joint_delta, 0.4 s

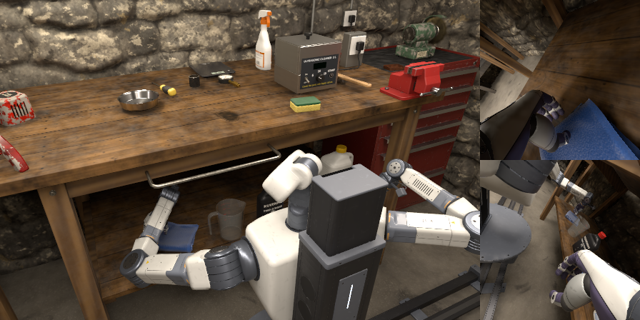R joints 81 137 -71 136 135 -76 -63, 198 -394 620, 0 -2 -100, 50 87 -1, 30, tips 15 24 125, 21 70 126, 4 69 125, -13 70 121, -28 72 109. L joints 57 40 -52 87 35 -102 85, 623 307 460, -9 -13 -99, -57 -81 16, 31, tips 15 -24 124, 21 -71 125, 4 -70 125, -13 -71 122, -28 -73 110. Torso joints 245. Base. Camera -575 456 1477, 79 -35 -50, -41 -91 -2

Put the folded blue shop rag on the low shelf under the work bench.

R500500500500500500500499t500500500i500501500l500500500 L489500494508486506511492t500497500i500504500m500505500r500507500l500508499 B500500500
